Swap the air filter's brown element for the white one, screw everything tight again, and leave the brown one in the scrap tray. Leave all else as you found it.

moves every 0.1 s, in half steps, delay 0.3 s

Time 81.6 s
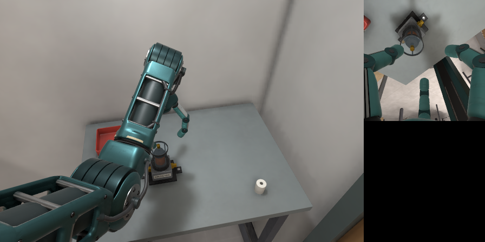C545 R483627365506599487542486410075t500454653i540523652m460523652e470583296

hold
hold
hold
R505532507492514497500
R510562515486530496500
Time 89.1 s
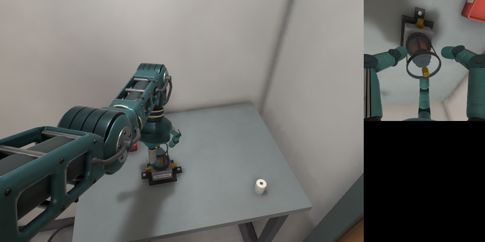C545 R480646367507598520532479592063t500460652i535520652m465520653e468568310

R500498502502618502500
R500500502502618500500
R500502502500618500500
R500500502500618502500
R500500502502618502500
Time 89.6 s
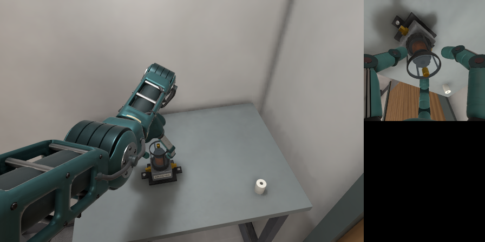C545 R481645367521598504596479517063t500460652i535520652m465520653e469574305

R502500502502620500500
R502500500500618500500
R502498500500618500500
R502498500502618500500
R500500500502610500500
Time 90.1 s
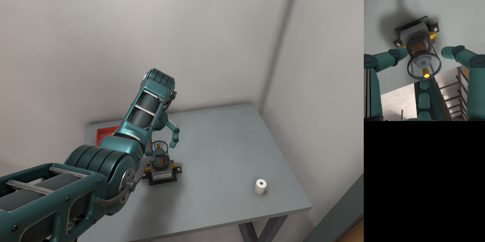C545 R481645367513598483561479424063t500460652i535520652m465520653e468580299

R500500502502572500500
hold
R498500500500504498500
hold
hold
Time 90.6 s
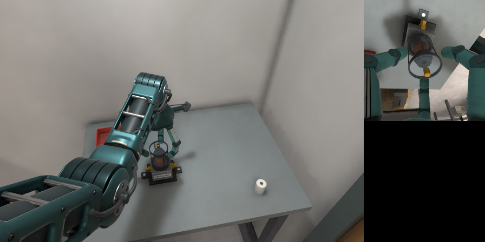C545 R481645367498598480493480402063t500460652i535520652m465520653e466583297

Rt500503500i498499500m502499500
R500500498500498500500t500508500i493496500m507496500
Rt500506500i496497500m505497500
R500502498500498500500t500509498i488493497m512493497
Rt500520492i475485488m526485488
